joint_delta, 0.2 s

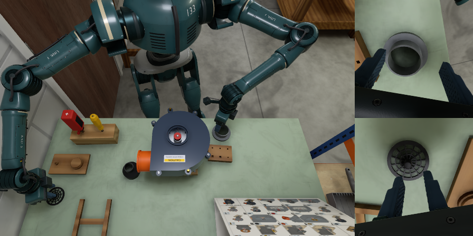R joints 68 73 -93 58 -82 67 -108, 408 -618 816, 0 0 -100, -100 -2 0, 29. L joints 88 37 -115 115 -103 67 -59, 370 130 835, 0 0 -100, -64 77 0, 79. Torso joints 406. Base. Camera 713 -201 1635, -47 17 -87, 34 94 -1

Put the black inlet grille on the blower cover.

R480464504425521490456500 B500500500
